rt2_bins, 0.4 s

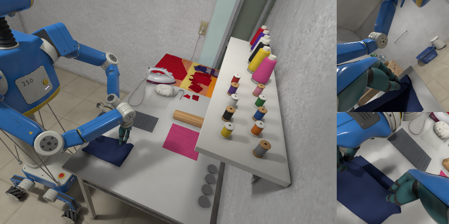R 551 25 71, 0 -53 -85, 0 85 -53, 0, tips 15 39 125, 21 52 126, 3 48 126. L 398 7 63, 0 -54 -84, -1 84 -54, 0, tips 15 -37 126, 24 -46 124, 3 -51 127. Base. Camera 844 -542 917, -10 73 -68, 94 29 16

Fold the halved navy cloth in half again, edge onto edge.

0 128 127 128 128 128 128 255 128 128 128 128 128 128 128 128 128 128 128 128 128 128 128 254 128 128 128 128 128 128 128 128 128 128 128 128
